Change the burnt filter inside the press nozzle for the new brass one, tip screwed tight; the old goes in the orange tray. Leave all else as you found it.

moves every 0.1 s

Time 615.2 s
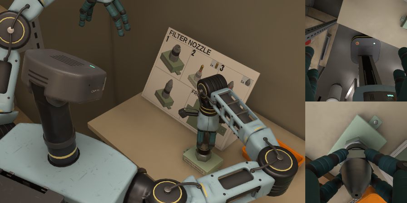C540 R541721466500600500519500598019t519483630i519518630m481518630r481483630e568673395 L464634501500600500590500457112t519566631i519434631m481434631r481566631e411616459

R499498499500561500500m500461475r500539475e500497502
R499498499500565500500
R499498499500566500500
R499498499500567500500
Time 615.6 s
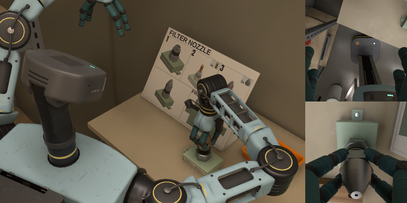C540 R541721466500600500577500564019t519483630i519518630m481518630r481483630e569672395 L463634501500600500590500457112t519566631i519434631m481434631r481566631e411616459

R499498499500567500500
R499498499500567500500
R499498499500567500500
R499498499500567500500
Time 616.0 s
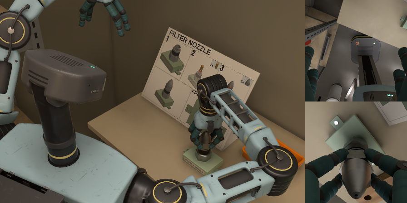C540 R541721466500600500600500496019t519483630i519518630m481518630r481483630e568673395 L464634501500600500590500457112t519566631i519434631m481434631r481566631e411616459

R499498499500567500500
R499498499500567500500e500497501
R499498499500567500500
R499498499500567500500
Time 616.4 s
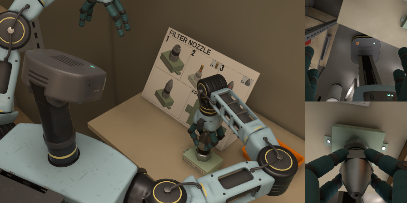C540 R541721467500600500571500430019t519483630i519518630m481518630r481483631e568673395 L464634501500600500590500457112t519566631i519434631m481434631r481566631e411616459

R499498499500567500500
R499498499500567500500
R499498499500567500500
R499498499500564500500
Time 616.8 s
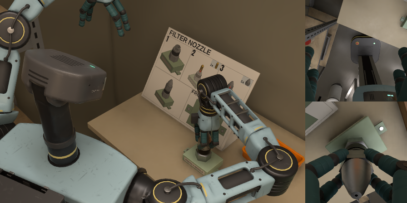C540 R541721467499600500505500400019t519483630i519518630m481518630r481483630e569673395 L464634501500600500590500457112t519566631i519434631m481434631r481566631e411616459

R499498499500560500500
R499498498500545499500
R499498498500527499500
hold
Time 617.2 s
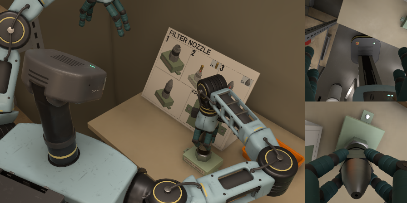C540 R541721467500600500453500412019t519483630i519518630m481518630r481483631e569673395 L464634502500600500590500457112t519566631i519434631m481434631r481566631e411616459

R499498499500504500500
hold
hold
R499498498500506500500
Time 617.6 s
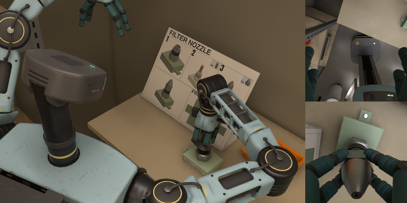C540 R541721467500600500450500414019t519483630i519518630m481518630r481483630e568673395 L464634501500600500590500457112t519566631i519434631m481434631r481566631e411616459

R499498498500513500500
R499498498500519500500
R499498498500521500500e500496501
R499498498500522500500
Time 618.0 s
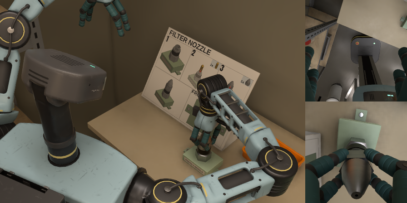C540 R541721467500600500436500423019t519483630i519518630m481518630r481483630e569673395 L464634502500600500590500457112t519566631i519434631m481434631r481566631e411616459

R499498498500522500500
R499498499500523500500
R499498499500523500500
R499498499500523499500
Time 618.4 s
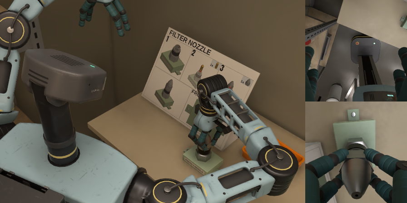C540 R541721467499600500422500438019t519483630i519518630m481518631r481483630e569672395 L464634502500600500590500457112t519566631i519434631m481434631r481566631e411616459

R499498498500523499500
R499498498500523500500
R499498498500523500500
R499498499500523500500
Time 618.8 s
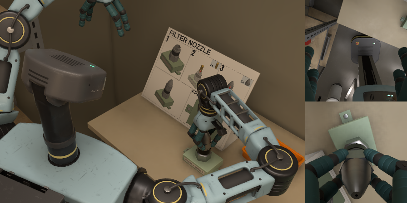C540 R541721467500600500408500461019t519482630i519517630m481518631r481483630e569673395 L464634502500600500590500457112t519566631i519434631m481434631r481566631e411616459

R499498499500522500500
R499499499500497500500t500527487i501464477m501459474r501537475
hold
hold
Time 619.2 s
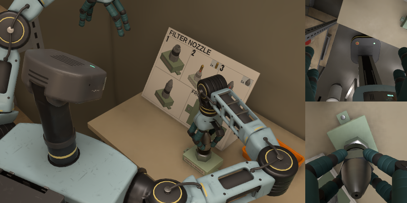C540 R541721467500600500406500465019t518481630i519517630m481519631r481484630e569673395 L464634501500600500590500457112t519566631i519434631m481434631r481566631e411616459

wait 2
Rt500519492i501473485m501470484r501529484
Rt500506498i500491497m500490497r500509497
Rt500499500i500501500m500501500r500499500
Rt500497500i500503500m500503500r500497500
Rt500495500i500506500m500506500r500494500
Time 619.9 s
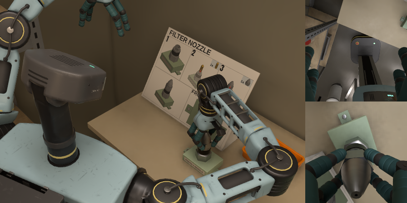C540 R541721467500600500407500463024t519479630i519519631m481521631r481481631e569673395 L463634501500600500590500457112t519566631i519434631m481434631r481566631e411616459

Rt500486501i500515500m500514500r500484500
Rt500486501i500515500m500513500r500483500
Rt500492501i500510501m500509500r500489500
Ri500504500m500503500r500496500
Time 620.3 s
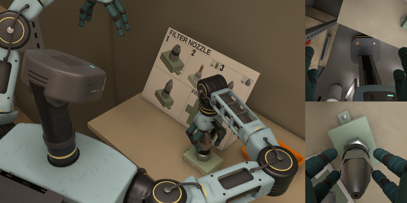C540 R541721466500600500407500464051t519466631i519533631m481533631r481466631e569673395 L464634501500600500590500457112t519566631i519434631m481434631r481566631e411616459

Rr500501500
Rr500501500
hold
R499497499t500493500i500507500m500507500r500493500
R499491499t500485500i500515500m500515500r500485500
R499482499r500486500
R499471499
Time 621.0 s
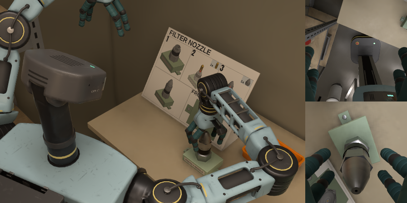C540 R541719466500600500407500464073t519455631i519544631m481544631r481456631e568672395 L464634501500600500590500457112t519566631i519434631m481434631r481566631e411616459

R497463498
R493459494
R486458488
R478455481
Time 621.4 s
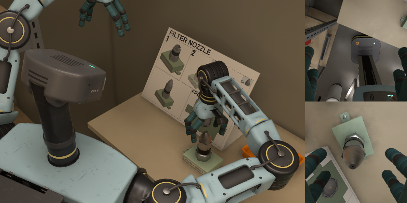C540 R540707465500600500407500464080t519452631i519548631m481548631r481452631e568668396 L463634501500600500590500457112t519566631i519434631m481434631r481566631e411616459

R471453475e498475498
R466453471e497468496
R466458471e496465494
R471469475e497473494
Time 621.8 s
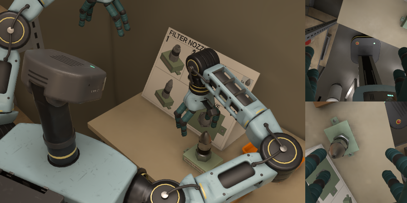C540 R530693457500600501407501464080t519452631i519548631m481548631r481452631e568659394 L463634501500600500590500457112t519566631i519434631m481434631r481566631e411616459

R479482481499500500500
R488491489
R494497494
hold
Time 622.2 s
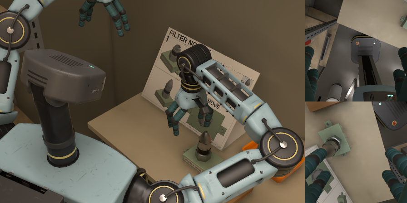C540 R525688453501600500407501464080t519452631i519548631m481548631r481452631e567655393 L463634501500600500590500457112t519566631i519434631m481434631r481566631e411616459

hold
hold
hold
hold
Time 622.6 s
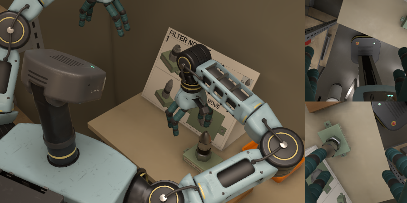C540 R525688453500600500407500464080t519452631i519548631m481548631r481452631e567655393 L463634501500600500590500457112t519566631i519434631m481434631r481566631e411616459

hold
hold
hold
hold
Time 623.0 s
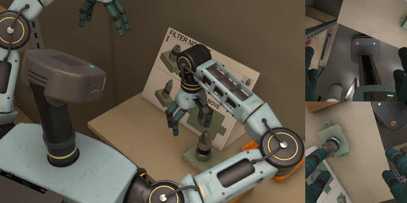C540 R525688453500600500407500464080t519452631i519548631m481548631r481452631e567655393 L463634501500600500590500457112t519566631i519434631m481434631r481566631e411616459

done
